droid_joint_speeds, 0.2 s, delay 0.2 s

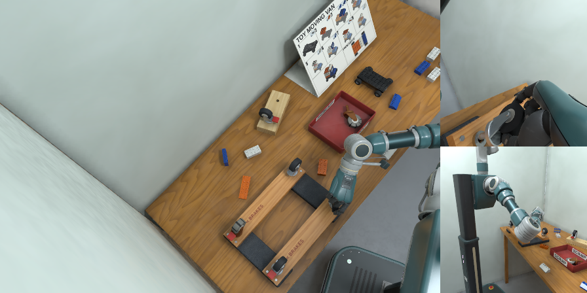R joints -22 55 2 129 94 -67 -83, 294 -153 131, 20 24 -95, -19 96 20, 29, tips 12 20 123, 17 81 125, 6 46 63, -10 43 56, -22 41 51. Torso joints 759. Base. Camera 358 271 1413, 28 -34 -90, -91 -38 -14

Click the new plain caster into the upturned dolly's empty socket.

[0.01, 0.00, 0.00, 0.01, 0.00, 0.00, 0.02, 0.87, 0.000, 0.000, 0.000, -0.001, -0.005, -0.011, 0.000, 0.000, 0.000, 0.000, 0.000, 0.000, 0.000, 0.000, 0.000, 0.000, 0.000, 0.000, 0.00]
